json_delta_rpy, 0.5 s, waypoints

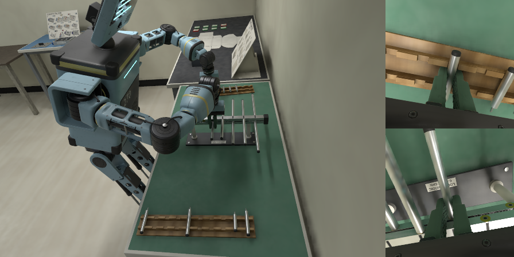R 474 -61 112, 0 0 -100, -100 0 0, 10. L 424 410 25, 1 0 -100, 99 10 1, 10. Base. Camera 580 -953 808, -17 77 -61, 98 12 -12

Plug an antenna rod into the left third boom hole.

{"right": {"position": {"x": 0.5, "y": -1.3, "z": 0.0}, "rotation": {"roll": -0.1, "pitch": -0.1, "yaw": 0.4}, "grip": 0.22}, "left": {"position": {"x": 0.6, "y": -0.9, "z": 0.0}, "rotation": {"roll": -0.2, "pitch": 0.0, "yaw": -0.1}, "grip": 0.00}, "base": {"forward": -0.1, "left": 0.2, "turn_left": 0.0}}
